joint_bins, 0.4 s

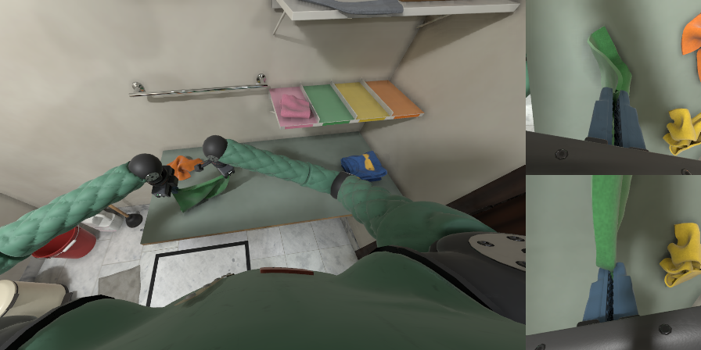R joints 42 18 -65 113 37 -106 132, 610 90 963, 19 1 -98, 83 53 17, 3. L joints 26 61 -48 131 49 -88 -37, 556 300 965, 19 0 -98, 98 -9 19, 5. Torso joints 854. Base. Head -9 54. Camera 133 -6 1602, 57 -9 -82, -15 -99 0

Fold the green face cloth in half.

125 139 145 139 120 123 156 2 145 105 127 122 120 110 139 8 128 128 128 128 128 128
